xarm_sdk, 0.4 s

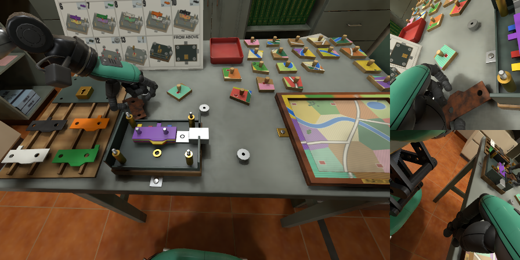R 296 -260 852, -1 0 -100, -2 100 0, 0, tips 15 59 118, 24 48 125, 5 40 120, -10 42 60, -21 41 54. L 522 204 807, -1 1 -100, -58 82 1, 30, tips 16 -15 107, 16 -78 108, 6 -43 75, -10 -40 66, -21 -39 60. Base. Head 6 34. Camera 232 10 1108, 59 9 -80, 10 -99 -4
right.set_servo_cartesian([296.3, -260.3, 852.2, -179.8, -0.3, -178.6])
right.set_gripper_position(0)
right.move_thumb(14.7, 59.3, 117.8)
right.move_index(24.0, 47.6, 124.7)
right.move_middle(5.1, 39.6, 119.8)
right.move_ring(-9.8, 41.5, 59.8)
right.move_little(-20.9, 40.9, 53.9)
left.set_servo_cartesian([522.2, 203.9, 806.9, 179.2, -0.1, -144.8])
left.set_gripper_position(269)
left.move_thumb(15.6, -15.4, 107.1)
left.move_index(15.8, -78.3, 108.0)
left.move_middle(6.3, -43.2, 74.6)
left.move_ring(-9.6, -40.1, 65.9)
left.move_little(-21.3, -39.3, 59.6)
base.move(0.0, 0.0, 0.0)
head.move(6.3, 33.9)

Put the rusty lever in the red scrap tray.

right.set_servo_cartesian([296.0, -260.3, 852.4, -179.8, -0.3, -178.6])
right.move_thumb(15.9, 54.9, 119.9)
right.move_index(22.0, 43.5, 122.9)
right.move_middle(6.0, 44.7, 122.9)
right.move_ring(-9.9, 41.5, 60.0)
right.move_little(-21.1, 41.0, 53.5)
left.set_servo_cartesian([517.2, 200.1, 808.6, 180.6, 0.0, -146.0])
left.set_gripper_position(261)
left.move_thumb(15.5, -15.9, 107.0)
left.move_index(15.5, -78.3, 107.9)
left.move_middle(6.3, -43.2, 74.7)
left.move_ring(-9.6, -40.2, 65.8)
left.move_little(-21.2, -38.7, 58.9)
base.move(-0.1, 0.0, 0.0)
